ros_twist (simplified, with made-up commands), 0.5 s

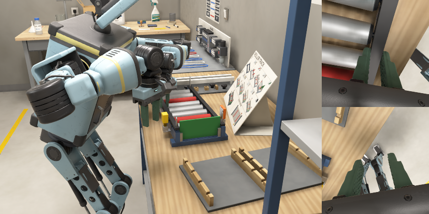R 368 -330 221, 0 0 -100, -42 -91 0, 41. L 317 96 90, -1 0 -100, -91 -41 1, 17. Base. Camera 616 -1236 682, -21 89 -41, 98 22 -2

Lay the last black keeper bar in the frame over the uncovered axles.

right_twist: {linear: {x: 0.000, y: 0.000, z: 0.000}, angular: {x: 0.00, y: 0.00, z: 0.00}}
right_gripper: {position: 0.041}
left_twist: {linear: {x: 0.001, y: 0.001, z: -0.014}, angular: {x: 0.01, y: 0.00, z: 0.01}}
left_gripper: {position: 0.032}
cmd_vel: {linear: {x: 0.000, y: 0.000}, angular: {z: 0.000}}
